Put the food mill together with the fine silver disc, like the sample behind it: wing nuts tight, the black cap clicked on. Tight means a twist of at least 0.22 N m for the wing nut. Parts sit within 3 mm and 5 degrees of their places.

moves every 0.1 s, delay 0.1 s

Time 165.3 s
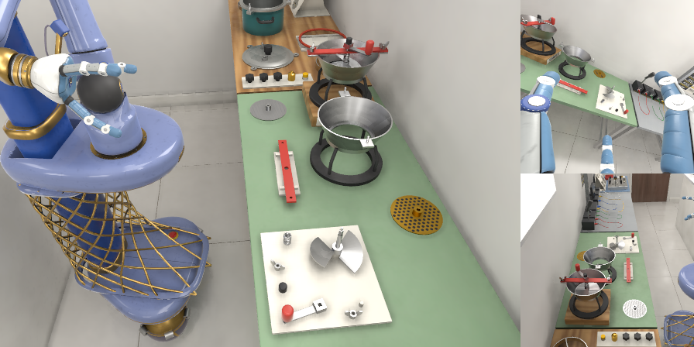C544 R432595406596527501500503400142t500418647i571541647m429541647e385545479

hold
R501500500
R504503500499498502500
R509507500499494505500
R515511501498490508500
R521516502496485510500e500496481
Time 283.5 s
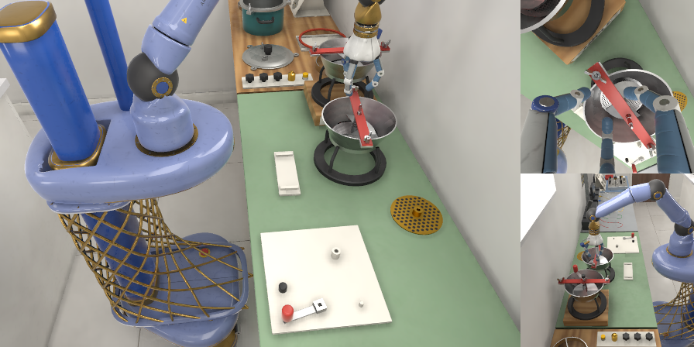C544 R565636474500600500536500407055t500464647i531518647m470518646e489542466

hold
hold
hold
hold
R500505500
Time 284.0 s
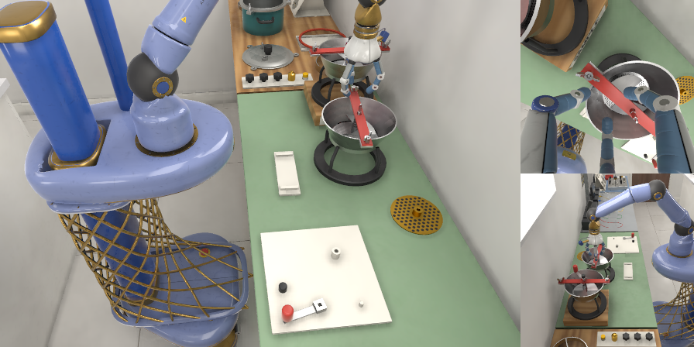C544 R565636473500600500521500402055t500464647i531518647m470518646e489542466

R499510500
R500512500
R500510500
R500507500
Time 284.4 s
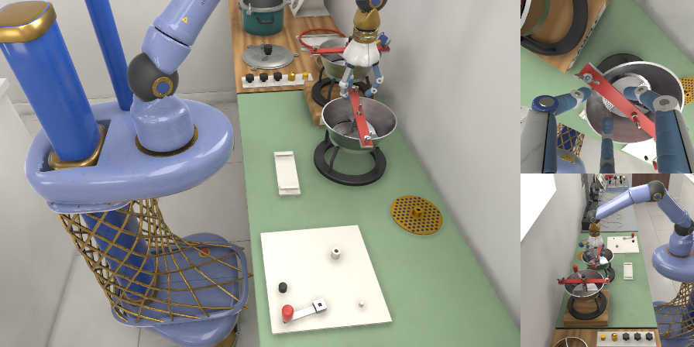C544 R565639473500600500521500402055t500464647i531518647m470518646e490543467

R499504501
R499502509
R500501516
R505500518
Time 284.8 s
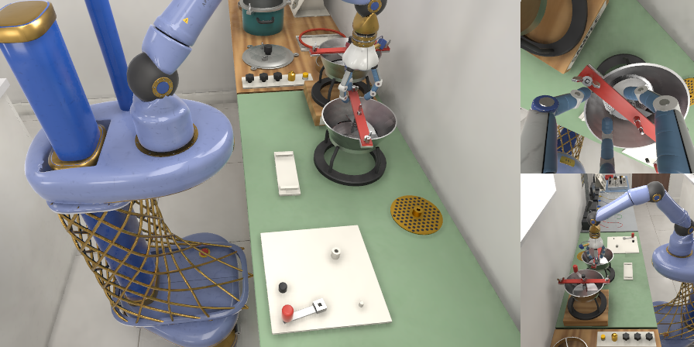C544 R565641474500600500521500402055t500464647i531518647m470518646e490544468

R511499515
R518499508
R520500500
R518501491
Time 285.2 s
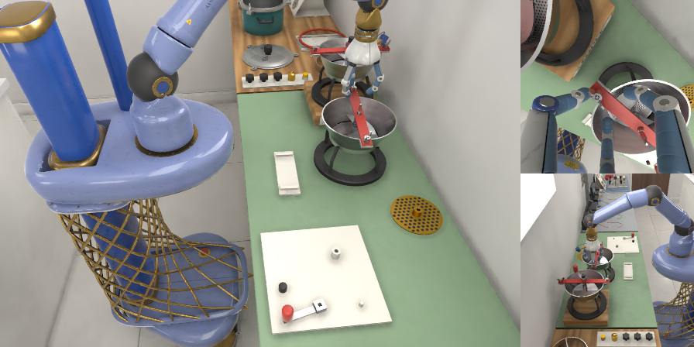C544 R569641480500600500522500402055t500464646i531518647m470518646e493548470

R512500484t500501500
R503500481
R495500480t500503500
R488500484t500504499
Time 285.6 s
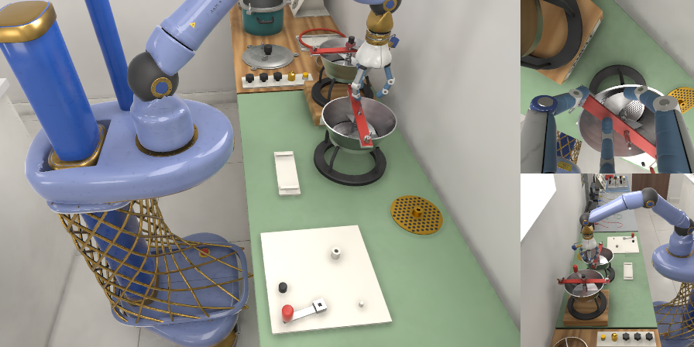C544 R574642475500600500521500402057t500461647i531518647m470518646e497550468

R482500491t500505499
R481500501t500505499
R481500509
R488500516500500501500
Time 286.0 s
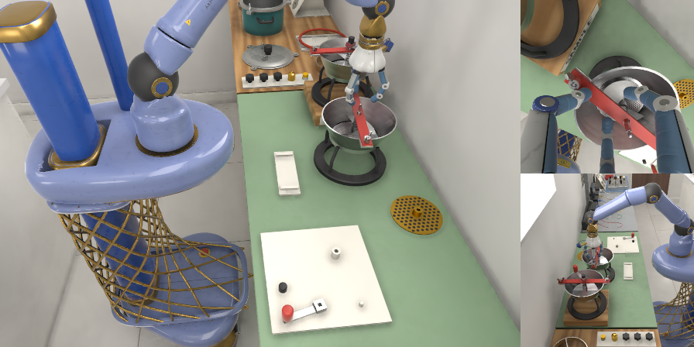C544 R567642472501600500521500402053t500468646i531518647m470518646e491544467

R495500521
R505500520t500496501
R512500517t500494501
R519500509t500493502
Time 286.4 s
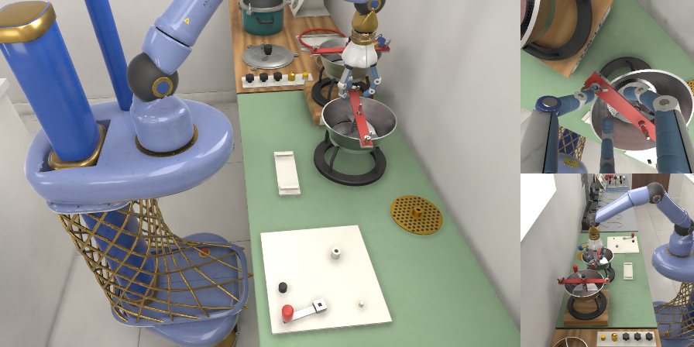C544 R565642478500600500521500402051t500470645i531518647m470518646e491545469

R521500500
R518500490t500497501
R512500484
R503500480t500502499
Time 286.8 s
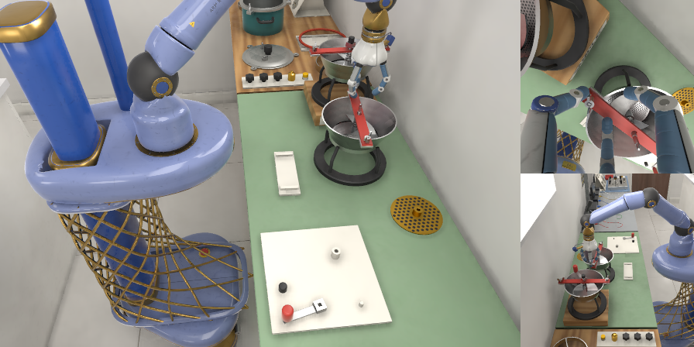C544 R573642479500600500521500402057t500461648i531518647m470518646e496551469

R495500480
R487500485t500505499
R482500492t500506499
R481500501t500506499
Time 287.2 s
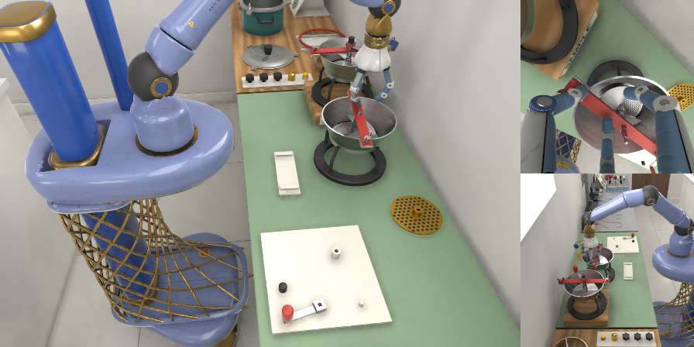C544 R572642472500600501521500402058t500460647i531518647m470518646e495548466

R482499508
R488495508
R495491505
R499487502t500497500
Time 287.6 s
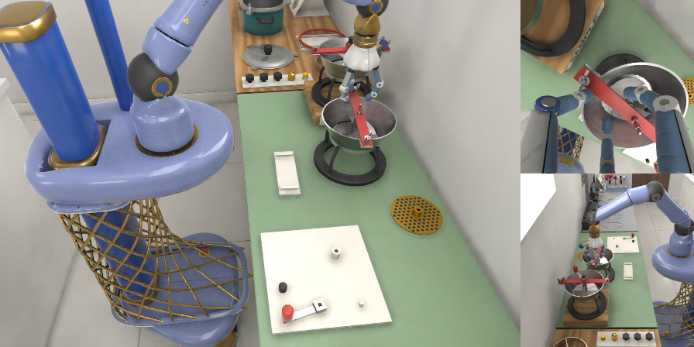C544 R565640473500600500521500402052t500468646i531518647m470518646e490543466

R500486500
R500490499t500498501
hold
R500500500
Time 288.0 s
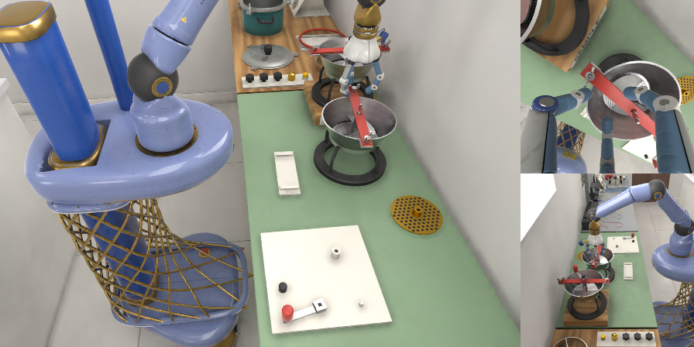C544 R565636473500600500521500402054t500465646i531518647m470518646e489542466

hold
hold
R501500502500489500500t500504500i497499500m502499501
R502501504499476500500t500509500i492496500m507496501
R503501506499467500500t500513500i489494500m510494500
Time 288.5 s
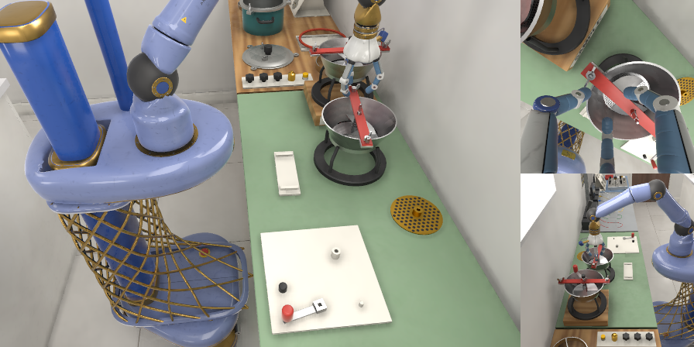C544 R565636474500600500527500404054t500466647i531517647m470518646e489542466

R503501508499461500500t500513500i489494500m511493500
R503500508499459500500t500506500i490495500m507496500
R504500508499459500500t500505500i495497500m505497500
R504501508500459500500t500503499i497498499m503498499
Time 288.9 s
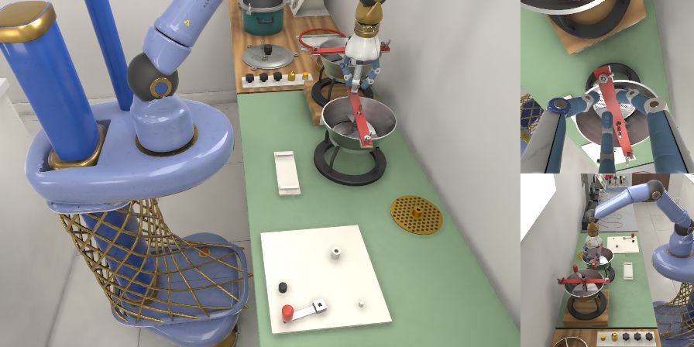C544 R566637477499600499573500431027t500480647i519511647m480511647e491543464

R503501508500458500500t500507497i494496496m508496496
R503501508499458500500t500501500i499499500m502499500
R503501508499459500500
R503501508499459500500
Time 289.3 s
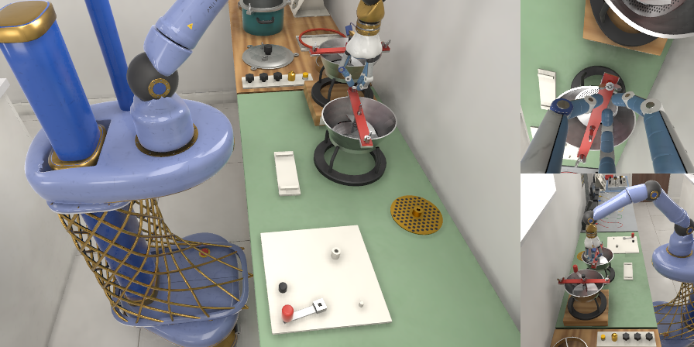C544 R568637480499600499599501486015t500485645i514508645m486508645e494544462

R503501507500459500500
R503501506500465500500t500499500
R503502505500473500500
R502505503500485500500
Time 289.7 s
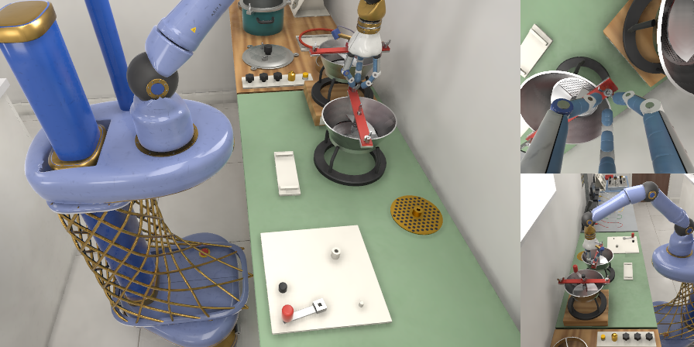C544 R569638483499600499591501541020t500482647i516509647m484509647e496546460

R500508501
R499509500
R500509500
R500506500
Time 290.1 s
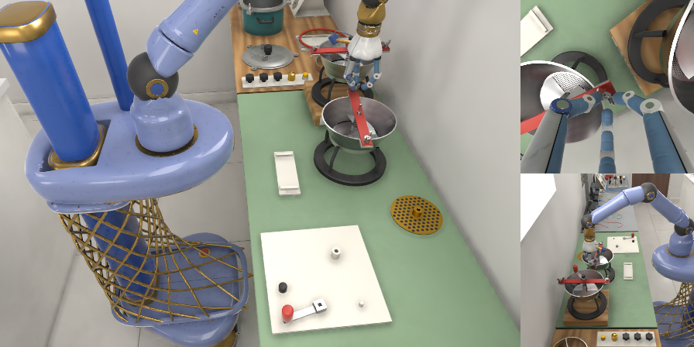C544 R569641484499600499585501553020t500482647i516509647m484509647e498547459

hold
hold
hold
R500500499500507500500
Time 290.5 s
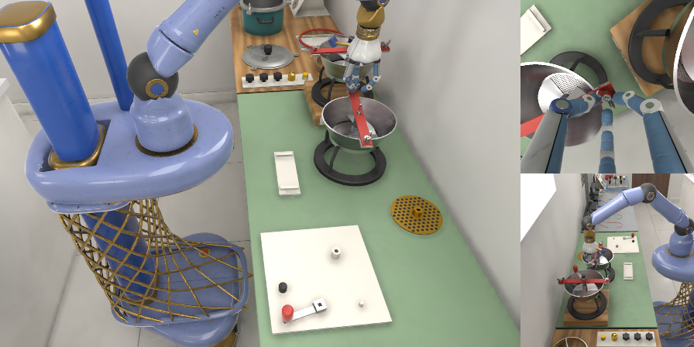C544 R569642484499600499585501553021t500481647i516509647m484509647e498548460

R499500499500514500500t500501500e497500507
R499500499500523500500
R499500498500530500500
R498500498500533500500
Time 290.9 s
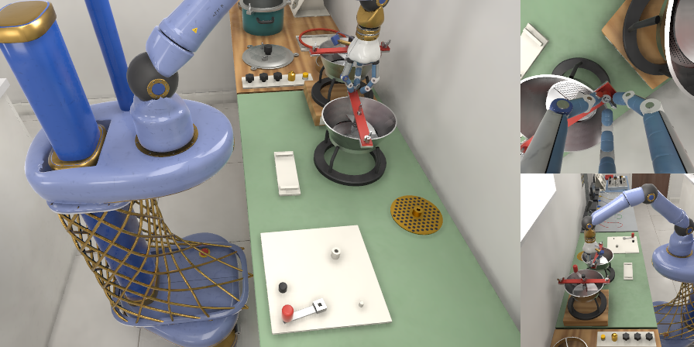C544 R569642483499600499595501530021t500481647i516509647m484509647e497548462

R497499499500534500500t500501499
R498499499500533500500
R498500500501533500500
R497500500501533499500
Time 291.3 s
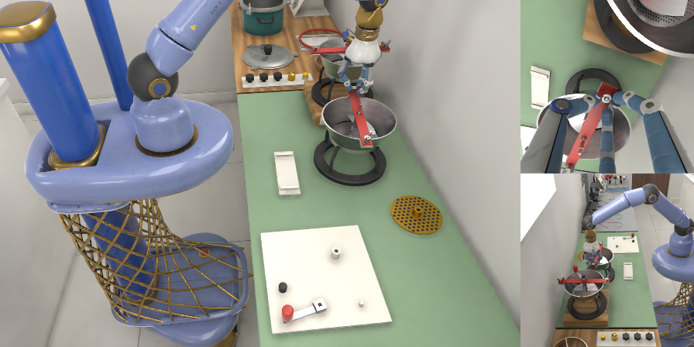C544 R568642482499600498598501482021t500482647i516509647m484509647e496547464

R497499500500534499500
R497499500500534500500
R498499501500534500500
R498499501501534500500
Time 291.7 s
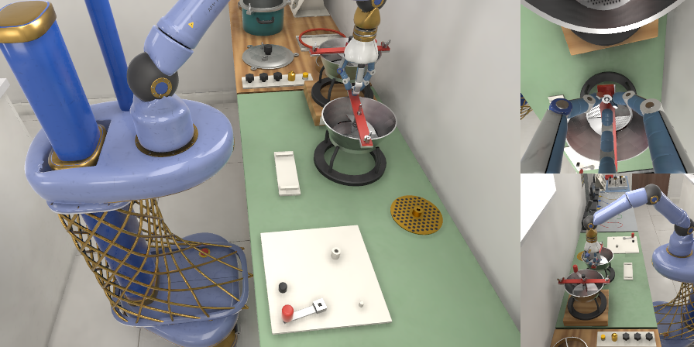C544 R567642482499600499578500437020t500482646i516509647m484509647e494547467

R497500501501532500500
R498500501500528500500
R499499501500525500500
R499499502500523500500
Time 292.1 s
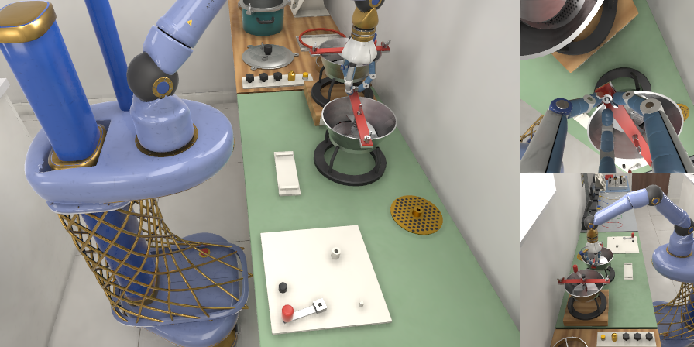C544 R566642483499600499543499410020t500483646i516509647m484509647e492547470

R498500502500522500500t500499501
R499500501500522500500
R499500502500522500500
R499500501500522500500
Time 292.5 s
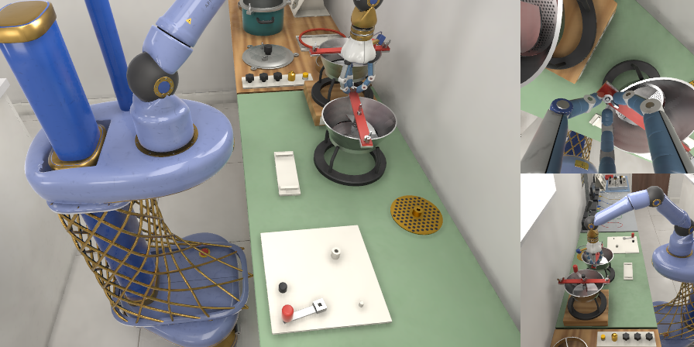C544 R565642483499600498507499400020t500482647i517509647m484509647e491548473

R499500502500523500500i499500499
R499500502501523500500
R499500502501522500500i498500499
R499500502500522500500
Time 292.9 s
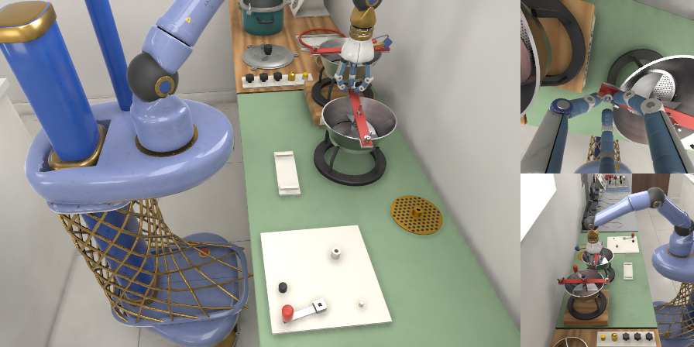C544 R565642484499600499478499403021t500482647i517509647m484509647e490548475

R500500502500522500500
R500500502500522500500t500499500i497500499
R500500502500522500500
R500500502500522500500t500499500
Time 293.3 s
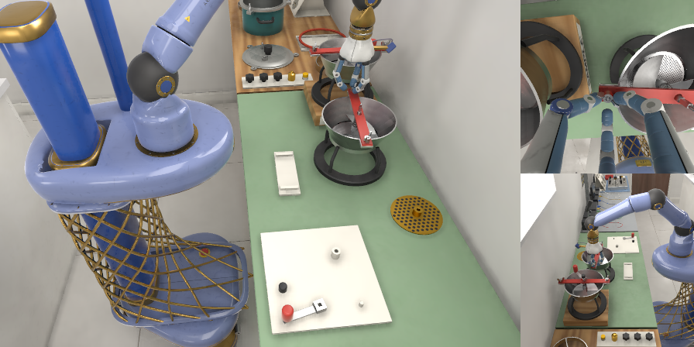C544 R565642485499600499448498415021t500482647i517509647m484509647e489549477

R500500502500523500500i496500499
R499500502500522500500t500499500
R500500502500521500500
R500500501500513500500i496499499
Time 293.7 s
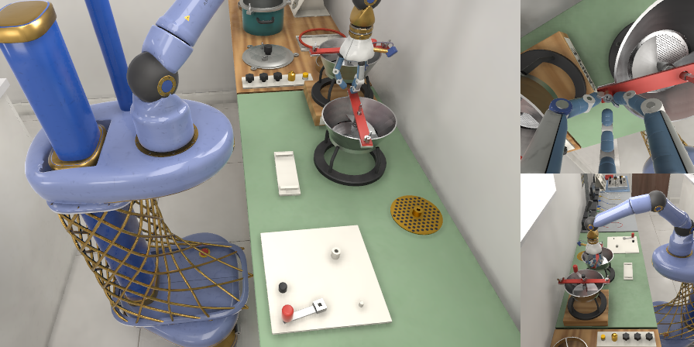C544 R565642485499600499423498436021t500481647i517509647m484509647e489550480

hold
Ri495500499
Rt500501500
R499499500500499500500t500497500i498501499m498501500
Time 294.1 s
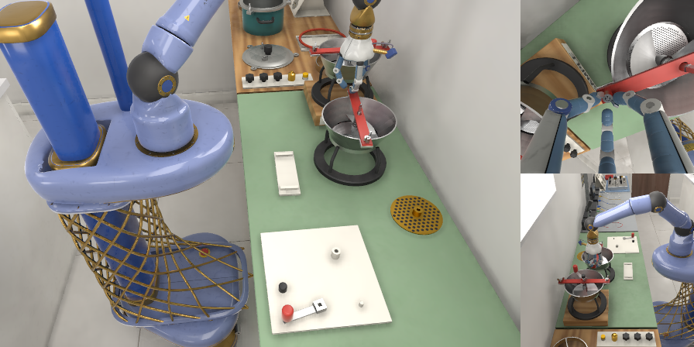C544 R565642485499600498418498442021t500481647i516509647m484509647e489551480

R499497500500490500500t500493500i503504499m494503500
R500493499500481500500i504505499e499497498
R501487498500480500500t500496500i504504499
R500485498500483500500i504502500
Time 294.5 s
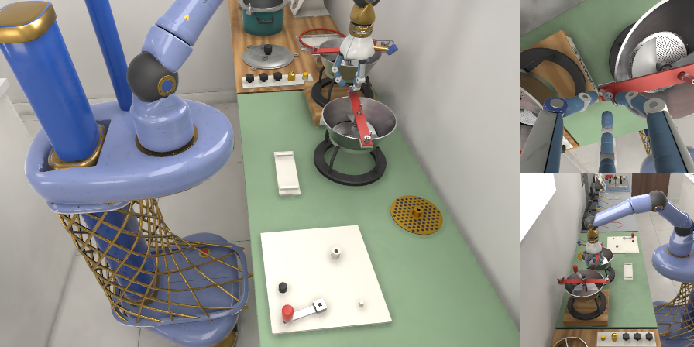C544 R565640485499600499430498429031t500475647i519513646m479512647e488550480

R500489499500490500500i503500501m499501500
hold
hold
hold
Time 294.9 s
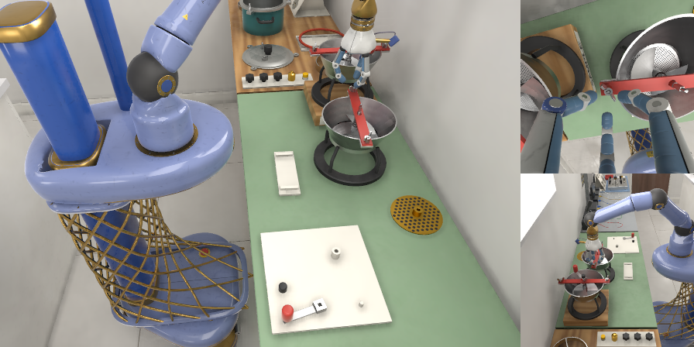C544 R565637485499600499439499421035t500474647i522513647m478513647e488548478

hold
R501500499500487500500t500505500i495497500m505497500
R501500499499474500500
R502500499499464500500t500505500i495497500m505497500
R502500500500458500500i497498499m503498499
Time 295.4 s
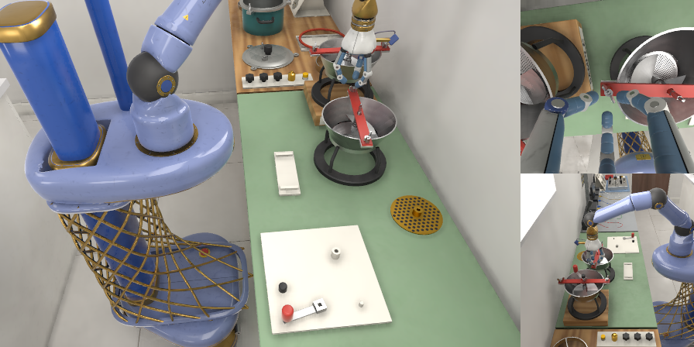C544 R566637485499600498455498411028t500478647i519512647m481511647e488548477

R503500499500455500500t500506498i492495497m508496497
R502500499500454500500t500502499i497498499m503498499
R502500500500454501500t500505498i493496497m507496497
R503500499499455501500t500499501i502501501m497501501
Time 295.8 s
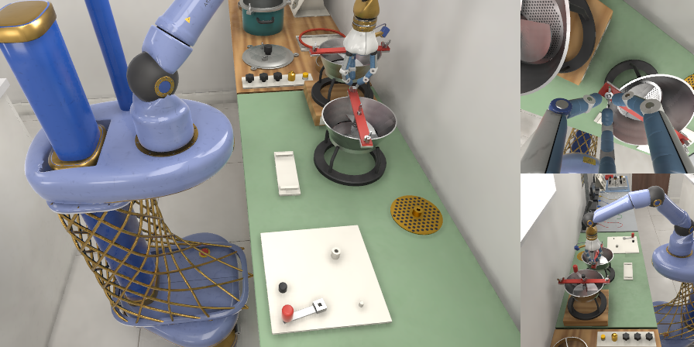C544 R566637485499600499517499401015t500483645i513508645m487508645e490547473

R503500499499455500500
R502500499500455500500i504502502
R502499499500455500500
R503500499500455500500
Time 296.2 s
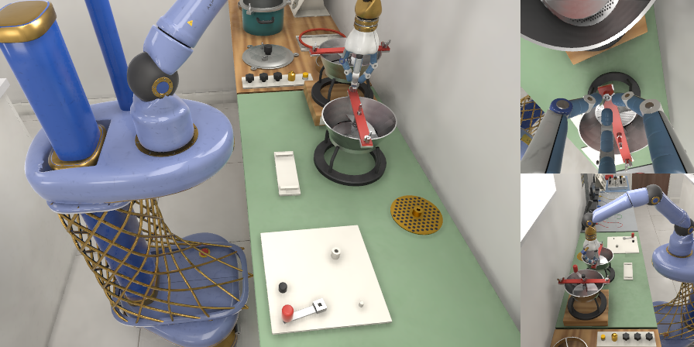C544 R567637485499600498575500433018t500482646i515508646m485508646e493547469

R503500500500455501500
R502500500500455501500
R502500499500455500500
R502500499500455500500
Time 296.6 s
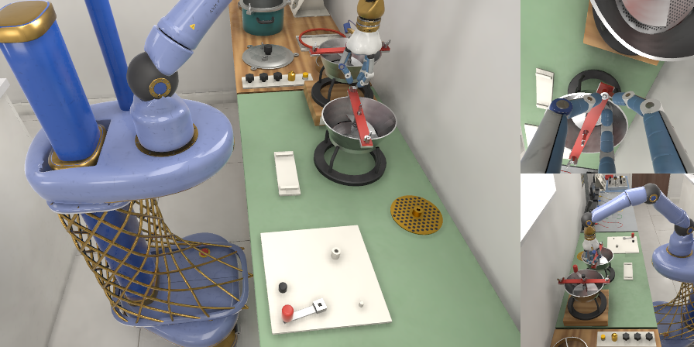C544 R569637484498600498600501494019t500482646i515509646m484508646e495547464

R503500499500455501500
R503500499500456501500
R502500499500462500500
R501501500500470500500
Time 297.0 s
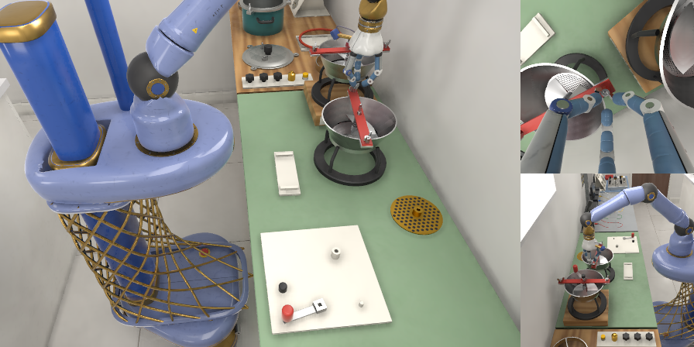C544 R570637484498600499583502556019t500482646i515509646m484508646e497547460

R501504500500483500500
R501508500
R500510500500499500500
R499510500
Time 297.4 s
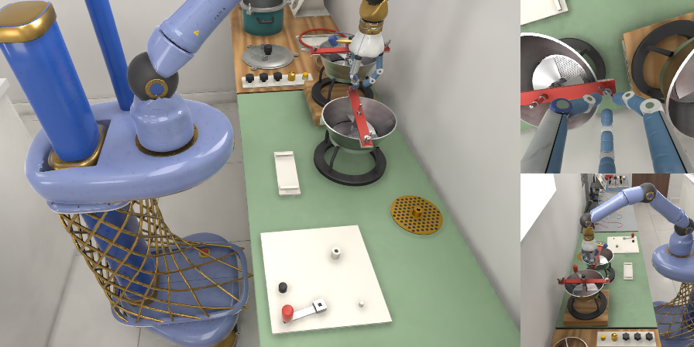C544 R570639484498600499563502577019t500482646i515509646m484508646e499548459

hold
hold
hold
R500500500
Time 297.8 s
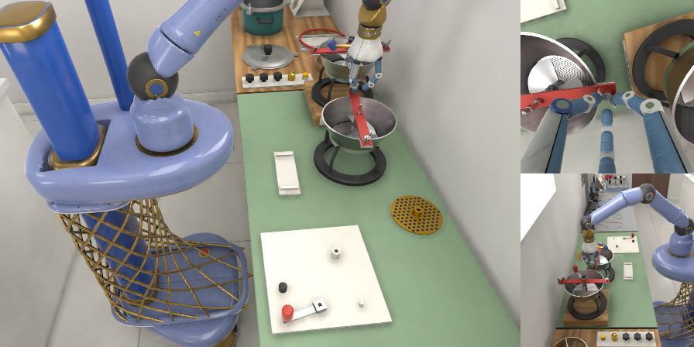C544 R570642484498600499563502577019t500482646i515509646m484508646e499549459

R500500500500501500500
R500500499500507500500
R500500498500514500500
R500500498500524500500
R499500497500531500500
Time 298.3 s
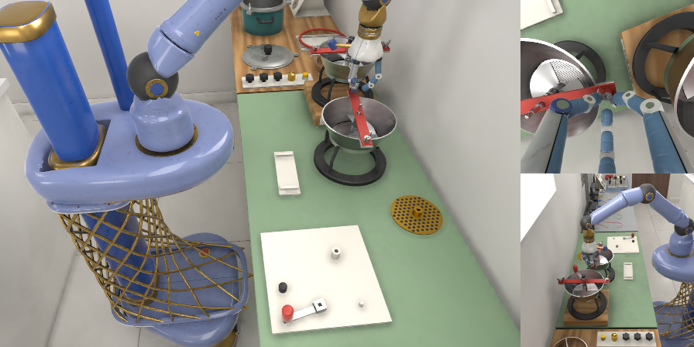C544 R570642484498600499571502571020t500482646i516509647m484508646e499549459

R499500497500534500500
R499500497500536500500
R498500498500536500500i497501499
R498499498500535499500
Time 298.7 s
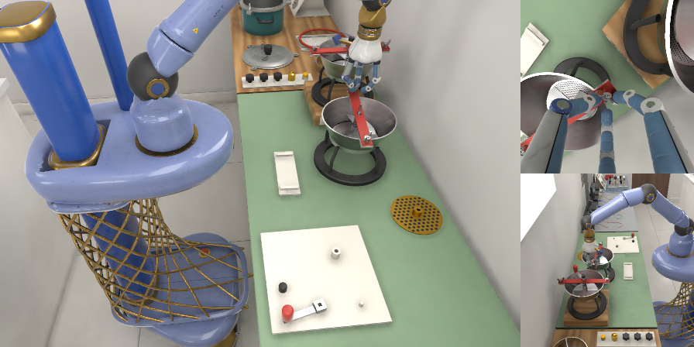C544 R570642483498600499595502530021t500482646i518508647m484508646e498548462

R498500498500535499500i496501499
R498500498500536500500
R498500499500535500500i496501499e495500511
R497500499500535500500
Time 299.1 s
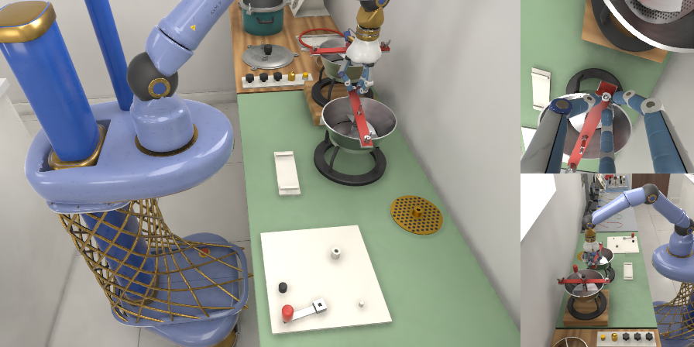C544 R569642482498600499598501478021t500482647i517509647m484508646e496547464

R497500500500535500500
R497500500500536500500i496501500
R497500501500536500500
R498500501500535500500
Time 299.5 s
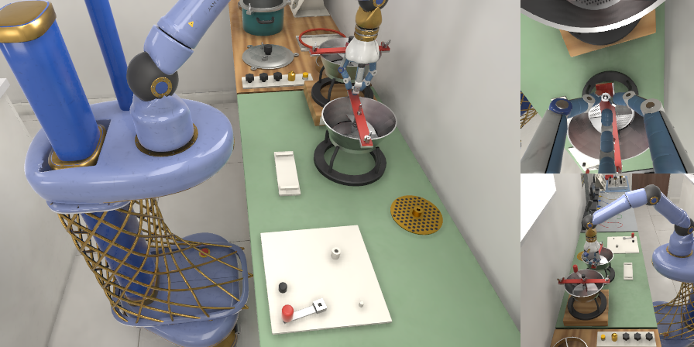C544 R567642482498600499573501432020t500481647i515509647m484508646e494547468

R498500501500535500500
R498500501500536500500i499500499
R498500502500536500500t500501500
R498500502500535500500i500500499
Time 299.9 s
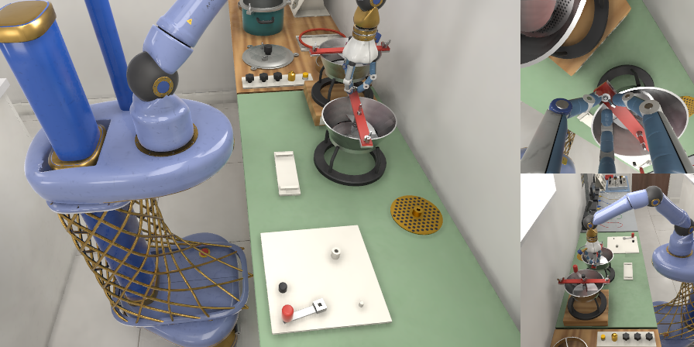C544 R566642482498600499530499405019t500481647i514510647m484508646e492548472

R499500503500535500500
R499500503500535500500
R500500503500535500500i500499500
R500500502500533500500i501499500
